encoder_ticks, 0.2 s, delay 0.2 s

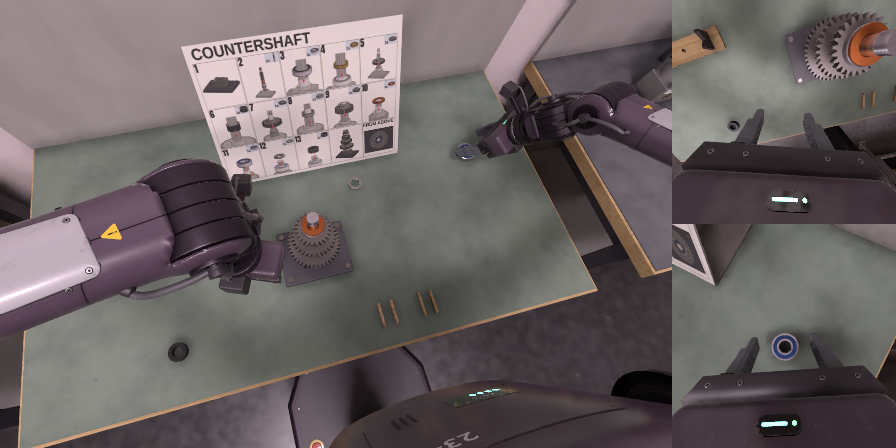R joints 72 67 -95 82 -39 5 -107, 583 -369 900, 42 27 -87, 53 -85 0, 73. L joints 124 47 -123 132 -70 12 -31, 360 176 1038, 0 0 -100, -37 -93 0, 56. Torso joints 801. Base. Camera 222 103 1577, 33 -13 -94, -26 -96 5
2865,2809,970,2983,1605,2103,833,73,3455,2584,651,3551,1254,2180,1692,56,801,0,0,2048

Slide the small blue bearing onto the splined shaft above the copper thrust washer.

2853,2803,966,2974,1620,2104,830,68,3459,2729,591,3589,1221,2113,1760,56,803,0,0,2048
